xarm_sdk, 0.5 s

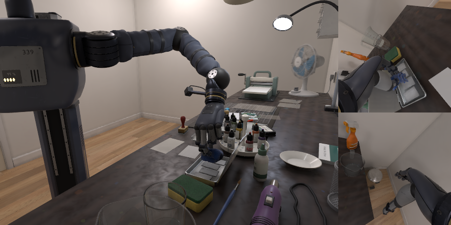R 505 90 326, 0 0 -100, 100 0 0, 96, tips 15 -12 123, 21 106 124, 4 106 125, -13 107 122, -28 104 102. L 289 515 67, 12 11 -99, -69 72 0, 10, tips 12 -35 123, 24 -58 125, 6 -61 125, -10 -43 56, -22 -42 51. Camera 803 294 336, -94 20 -27, 21 98 -3
right.set_servo_cartesian([505.5, 89.5, 326.1, -179.9, 0.0, 90.0])
right.set_gripper_position(850)
right.move_thumb(14.9, -12.0, 123.1)
right.move_index(21.1, 105.6, 124.2)
right.move_middle(3.9, 106.3, 125.3)
right.move_ring(-12.6, 106.7, 121.6)
right.move_little(-28.2, 104.3, 102.2)
left.set_servo_cartesian([288.8, 515.0, 67.3, 180.0, 9.4, -136.0])
left.set_gripper_position(85)
left.move_thumb(12.2, -34.9, 123.3)
left.move_index(23.6, -58.2, 125.3)
left.move_middle(6.1, -60.8, 124.6)
left.move_ring(-10.1, -43.4, 55.6)
left.move_little(-21.8, -41.8, 50.6)

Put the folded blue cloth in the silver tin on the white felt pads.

right.set_servo_cartesian([505.6, 89.4, 326.0, -180.0, 0.0, 90.0])
left.set_servo_cartesian([289.5, 515.3, 63.6, 180.0, 9.1, -134.4])
left.set_gripper_position(2)
left.move_thumb(16.3, -44.5, 120.4)
left.move_index(22.7, -54.2, 123.9)
left.move_middle(6.3, -56.0, 122.6)
left.move_ring(-10.1, -43.0, 55.7)
left.move_little(-21.3, -41.6, 50.9)
